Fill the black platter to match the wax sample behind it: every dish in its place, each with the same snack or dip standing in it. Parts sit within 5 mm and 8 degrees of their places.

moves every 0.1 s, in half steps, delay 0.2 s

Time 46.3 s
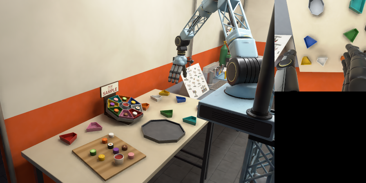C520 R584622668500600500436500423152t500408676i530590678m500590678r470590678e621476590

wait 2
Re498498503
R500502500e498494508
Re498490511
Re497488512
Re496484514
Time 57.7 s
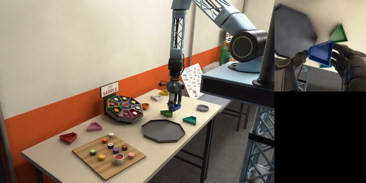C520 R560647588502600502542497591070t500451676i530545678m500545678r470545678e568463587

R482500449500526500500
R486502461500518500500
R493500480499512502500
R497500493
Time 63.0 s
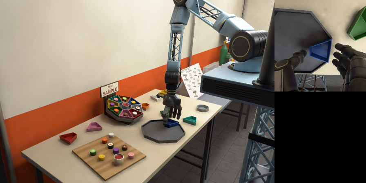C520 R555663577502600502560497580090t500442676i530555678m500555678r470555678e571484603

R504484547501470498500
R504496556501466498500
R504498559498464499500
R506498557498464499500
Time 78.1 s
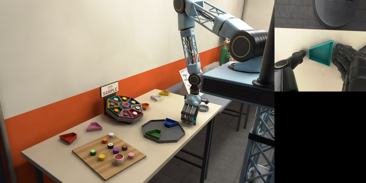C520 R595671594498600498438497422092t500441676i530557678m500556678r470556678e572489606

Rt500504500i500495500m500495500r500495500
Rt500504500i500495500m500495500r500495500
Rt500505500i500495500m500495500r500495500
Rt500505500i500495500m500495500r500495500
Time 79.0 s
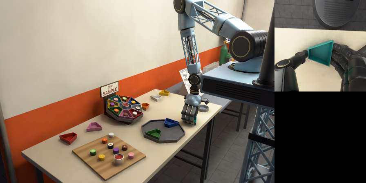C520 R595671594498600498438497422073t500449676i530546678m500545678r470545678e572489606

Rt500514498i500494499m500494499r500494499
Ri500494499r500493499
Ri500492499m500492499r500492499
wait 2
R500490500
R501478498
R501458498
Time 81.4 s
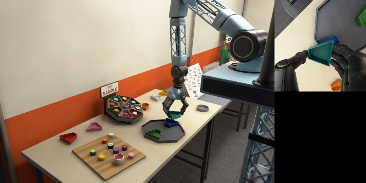C520 R563657584497600500402497483070t500451676i530545678m500545678r470544678e561472589

R446498484499534502500
R445498486499534502500
R446496489500534500500
R444496488500534500500
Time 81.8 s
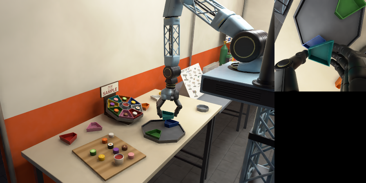C520 R549657580497600500401497513070t500451676i530545678m500545678r470544678e553472582

R444496485500534500500
R445498483502534501500
R446498481502534501500
R450506482500530500500
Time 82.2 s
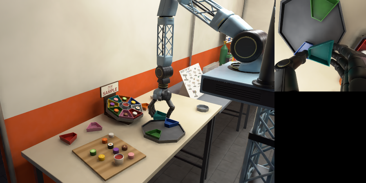C520 R537656577497600501408497539070t500452676i530545678m500545678r470544678e545471573

R459514487500526500500
R475528492500518500500
R486538496500510500500
R496534500
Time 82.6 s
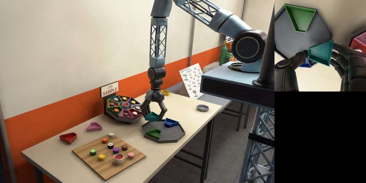C520 R527658574498600502419497558070t500452676i530545678m500545678r470544678e538475567

R500524500
R502512501
hold
R500500500
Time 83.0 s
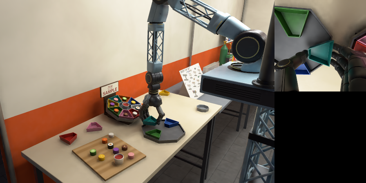C520 R526665574498600502420498560070t500451676i530545678m500545678r470544678e535481569

hold
hold
R500502500
R500506500
R501510498
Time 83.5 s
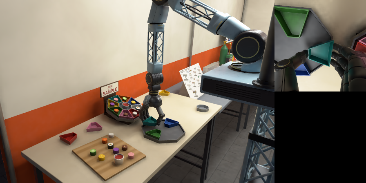C520 R526665574498600502420497560070t500451676i530545678m500545678r470544678e535481569

R501512498
R498514499500502500500
R498514499
R498512499
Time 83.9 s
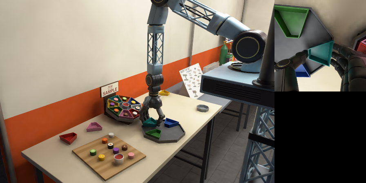C520 R526667574498600502420497560070t500451676i530545678m500545678r470544678e535483570

R499508497
hold
R501506498
hold
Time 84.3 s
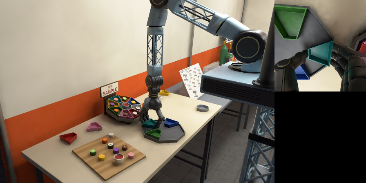C520 R526669573498600502421497561070t500451676i530545678m500544678r470544678e534485571

hold
Rt500507500i500497500m500497500r500497500
Rt500501500i500499500m500500501r500500501
Rt500499500i500501500m500501500r500501500
hold
R500506500t500499500i500501500m500501500r500501500
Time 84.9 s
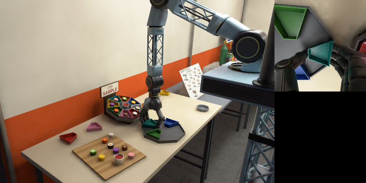C520 R526669573497600503421496561072t500449676i530546678m500545678r470545678e534485571

Rt500499500i500502500m500502500r500502500
Rt500495500i500506500m500506500r500506500
Rt500491500i500511500m500512500r500512500
Rt500493500i500512500m500512500r500513500
Rt500497500i500506500m500507500r500508500
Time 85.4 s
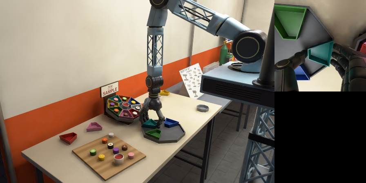C520 R526670573498600502421497561082t500446676i530551678m500551678r470551678e534485571

Ri500501500m500501500r500501500
Ri500498500m500498500
Rr500497500
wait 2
R500490500
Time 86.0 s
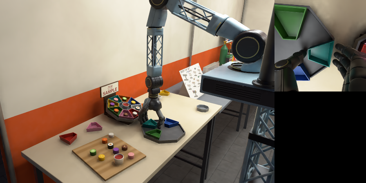C520 R526670573498600502421497561090t500443676i530556678m500556678r470556678e534485571

R500478500
R502462501
R506452506t500498500i500501500m500501500r500502500
R516454524t500497500i500502500m500502500
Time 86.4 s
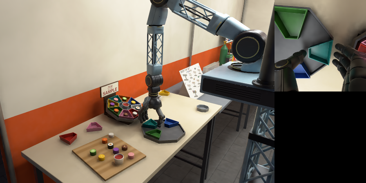C520 R526665573498600502421497561090t500443676i530556678m500556678r470555678e535481569

R527466540
R538480558r500502500
R544492571500498500500
R547498573
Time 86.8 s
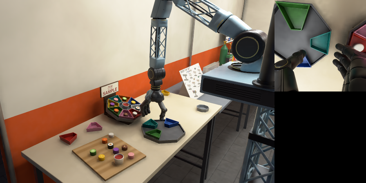C520 R531658581498600502421497561094t500440676i530557678m500557678r470557678e543473572

R546498574
R545496576
R548498575
R546498574
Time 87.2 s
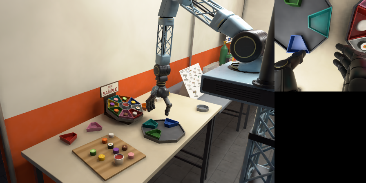C520 R541657598498600502420497560094t500440676i530558678m500558678r470558678e554473584

R539498575
R531500577500498500500
R525500583e533512531
R518500587
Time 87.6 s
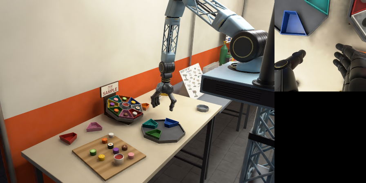C520 R550657614498600502420497559094t500440676i530558678m500558678r470558678e564474593

R510500588
R510500588502498501500
R513498587
R516496589
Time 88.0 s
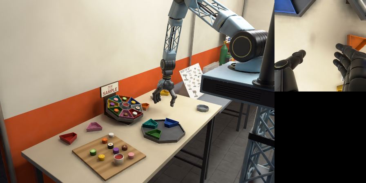C520 R553657634498600502419497558094t500440676i530558678m500558678r470558678e570478599

R515496591
R515498591500498500500
R514500590e516530524
R512500589
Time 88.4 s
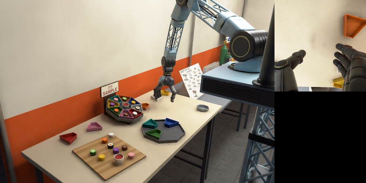C520 R557656653498600501418498558094t500440676i530558678m500558678r470558678e576483605

R508500584
R508500584502498501500
R511500583
R511502586
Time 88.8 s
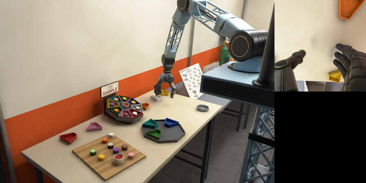C520 R559656673498600501418498557094t500440676i530558678m500558678r470558678e579491610

R514504590503498499500
R514506590
R514502590
R513500587
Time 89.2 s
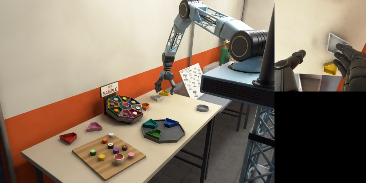C520 R562657692498600501417498556094t500440676i530558678m500558678r470558678e583502616

R510498585502498501500
R511496583
R512498577
R510510562
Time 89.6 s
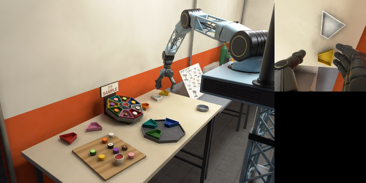C520 R564656711498600501417498555094t500440676i530558678m500558678r470558678e587517621

R507522546502498501500
R501524529
R499516513
R498506503
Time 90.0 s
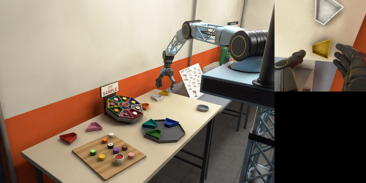C520 R566660722498600501416498554094t500440676i530558678m500558678r470558678e591532624

hold
hold
hold
R500504500
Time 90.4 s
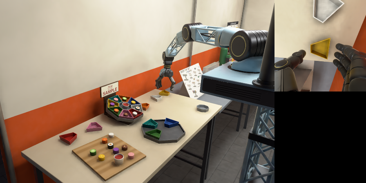C520 R566661722498600502416497554094t500440676i530558678m500558678r470558678e591534624

R500510500
R500522500
R499530502500502500500
R499534502
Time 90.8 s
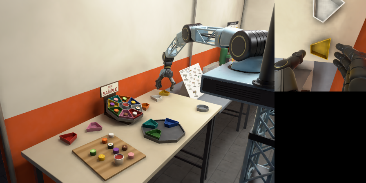C520 R566663722498600502416497554094t500440676i530558678m500558678r470558678e591535624

R500534500
R500524500
R499514497
hold
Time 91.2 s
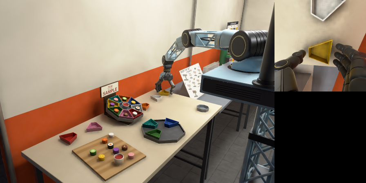C520 R565670722498600501417497555094t500440676i530558678m500558678r470558678e591544624

hold
R500500500
hold
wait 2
Rt500504500i500496500m500496500r500496500
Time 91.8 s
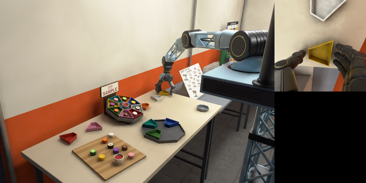C520 R565671722498600502417497555094t500440676i530558678m500558678r470558678e591544624

Rt500506500i500495500m500494500r500494500
Ri500495500
Rt500503500i500495500m500495500r500494500
Rt500504500i500495500m500495500r500495500
Rt500504500i500495500m500495500r500495500
Rt500505500i500495500m500495500r500495500
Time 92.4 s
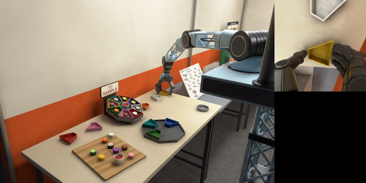C520 R565671722498600502417497555083t500445676i530552678m500551678r470551678e591544624

Rt500505500i500495500m500495500r500495500
Rt500505500i500495500m500495500r500495500
Rt500501500i500495500m500495500r500495500
Ri500500501m500500501r500500501
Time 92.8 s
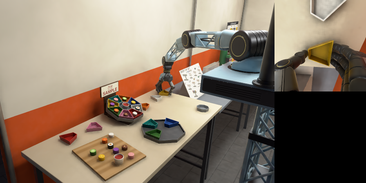C520 R565671722498600502417497555074t500449676i530547678m500547678r470547678e591544624

Rt500506500i500499500m500499500r500499500
Rt500511499i500497500m500497500r500497500
Rt500514498i500494499m500494499r500494499
hold
R500494500i500492499m500492499r500492499
R500486500t500512499
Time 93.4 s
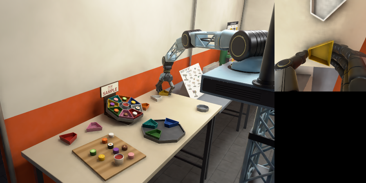C520 R565671722498600502417497555070t500451676i530545678m500545678r470545678e591544624

R501468498
R499448497
R498440487
R496448467500498500500
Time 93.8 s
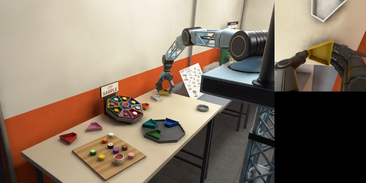C520 R565665722498600502417497555070t500451676i530545678m500545678r470545678e591536624

R493466445498494499500
R491486425498492499500
R492498416498490499500
R493498414498490499500
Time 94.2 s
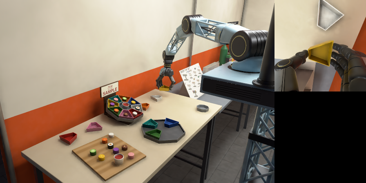C520 R564657711497600502415497552070t500451676i530545678m500545678r470545678e588516621

R493496414498490499500
R493498414500490500500e484440476
R494498413498490499500
R497496412498492499500
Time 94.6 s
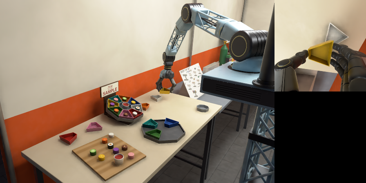C520 R563657694498600502411497546070t500451676i530545678m500545678r470545678e586504618

R498494415497492501500
R498494415497490501500
R497494416498490499500
R496492414498490499500
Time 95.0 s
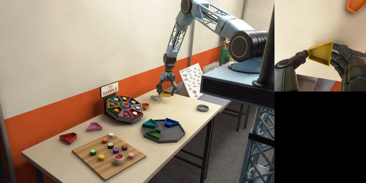C520 R562656673497600502408496539070t500451676i530545678m500545678r470545678e584490612

R493492414498490499500
R492496416498490499500
R492498416498490499500
R495498415498492499500
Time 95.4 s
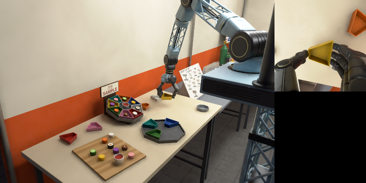C520 R561655654497600502405497532070t500451676i530545678m500545678r470545678e581482607

R497496412498492499500
R495494411498490499500
R494496413498490499500
R491498413499490502500
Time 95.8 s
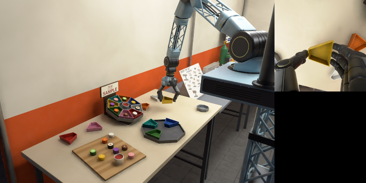C520 R560654635498600501403497525070t500451676i530545678m500545678r470545678e578475601

R488498416499490502500
R484498418498490499500
R476500420498490499500
R466502421498490499500
